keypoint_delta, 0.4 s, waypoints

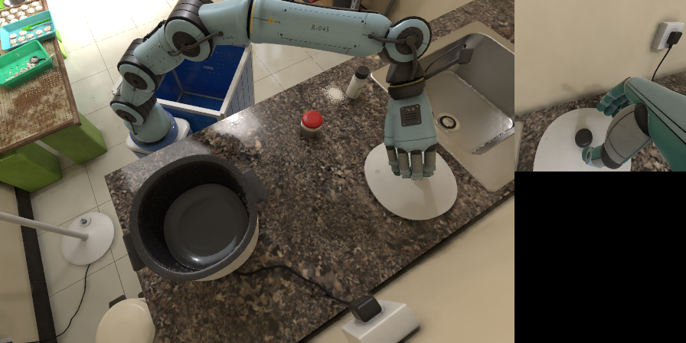R 374 520 271, 49 87 -9, -17 0 -99, 70, tips 18 12 148, 25 100 149, 5 100 149, -14 100 145, -33 103 130. Camera 649, -2 91 41, 100 3 0

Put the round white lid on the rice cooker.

R504514499500501504500501495t500500500i500500499m500500500r500500500l500500500
